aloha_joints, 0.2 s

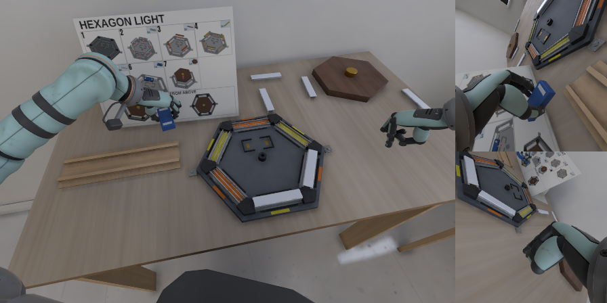R joints 54 76 -43 100 120 -69 -9, 516 -276 99, 0 -1 -100, 53 85 -1, 0, tips 18 37 67, 15 38 104, 5 37 62. L joints 35 65 -18 111 94 -78 -3, 514 280 89, 24 16 -96, -54 84 0, 31, tips 13 -17 104, 18 -61 105, 3 -61 105. Torso joints 230. Base. Head 12 46. Camera 144 17 495, 57 15 -81, 21 -98 -3
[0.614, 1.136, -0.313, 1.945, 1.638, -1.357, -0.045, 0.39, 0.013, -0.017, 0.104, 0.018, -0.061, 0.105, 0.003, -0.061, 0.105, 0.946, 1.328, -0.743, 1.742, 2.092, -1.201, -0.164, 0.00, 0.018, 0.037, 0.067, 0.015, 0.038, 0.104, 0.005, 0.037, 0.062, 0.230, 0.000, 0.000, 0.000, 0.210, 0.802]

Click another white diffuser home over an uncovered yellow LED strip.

[0.621, 1.107, -0.314, 1.944, 1.609, -1.370, -0.023, 0.20, 0.014, -0.031, 0.101, 0.018, -0.051, 0.103, 0.003, -0.057, 0.104, 0.943, 1.325, -0.744, 1.740, 2.090, -1.199, -0.167, 0.00, 0.018, 0.038, 0.068, 0.015, 0.039, 0.105, 0.005, 0.036, 0.063, 0.232, 0.000, 0.000, 0.000, 0.209, 0.802]
